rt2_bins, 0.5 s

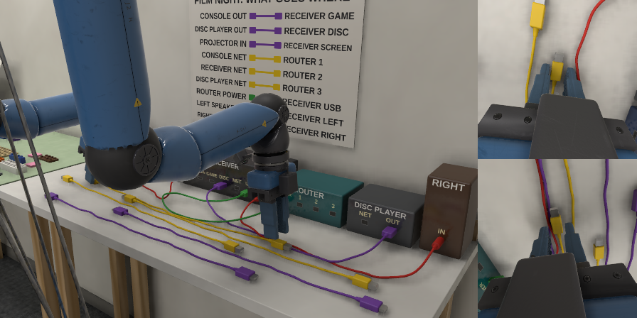R 430 -250 36, 0 -11 -99, -100 2 0, 24. L 432 326 21, 0 35 -94, 100 -2 0, 24. Base. Camera -264 -700 426, 75 59 -29, 62 -79 0

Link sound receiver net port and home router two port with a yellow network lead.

0 128 128 115 133 128 128 190 128 128 125 128 128 127 190 128 128 128
